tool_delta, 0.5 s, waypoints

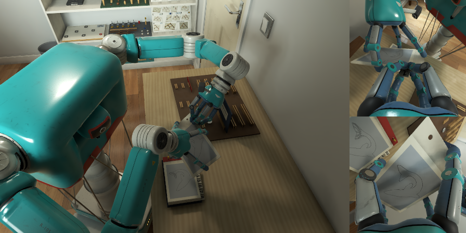R 54 589 413, 53 73 43, 69 -67 27, 111, tips 0 -63 123, 90 0 113, 0 62 124, -90 0 114. L 65 546 480, -56 70 -44, -83 -50 25, 3, tips 0 7 122, 8 0 122, 0 -9 122, -8 0 123. Base. Camera 1549, 0 74 67, 100 0 0

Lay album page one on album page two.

R500500500500500500485t500503501i496500503m500493501r503500502 L500500500500500500509t500505501i505500500m500495500r495500501 B500500500
